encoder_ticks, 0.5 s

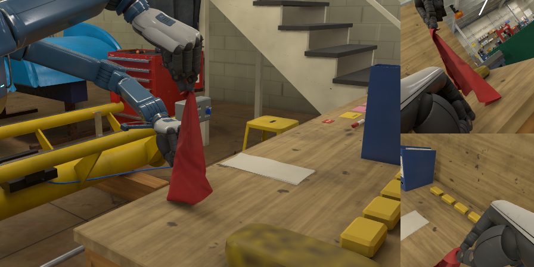R joints 87 66 -69 114 61 -83 80, 757 -373 1180, 17 23 -96, 87 -49 4, 0, tips 22 55 178, 24 74 179, 9 64 89, -14 61 79, -31 60 72. L joints 67 20 -89 88 49 -9 21, 746 -247 906, 23 -55 -80, -32 74 -60, 0, tips 30 -63 114, 24 -68 177, 9 -62 106, -14 -57 94, -32 -55 85. Torso joints 380. Camera 681 -1382 1345, 10 96 -28, 99 -11 -1
3040,2799,1258,3343,2744,1103,2957,0,22,55,178,24,74,179,9,64,89,-14,61,79,-31,60,72,2811,2273,1032,3054,2603,1942,2282,0,30,-63,114,24,-68,177,9,-62,106,-14,-57,94,-32,-55,85,380

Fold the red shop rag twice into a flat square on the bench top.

3040,2799,1258,3343,2744,1103,2957,0,22,68,174,26,62,174,9,64,89,-14,62,79,-31,60,72,2713,2266,1165,3079,2537,1851,2336,0,30,-63,114,24,-68,177,9,-62,106,-14,-57,94,-31,-55,85,380
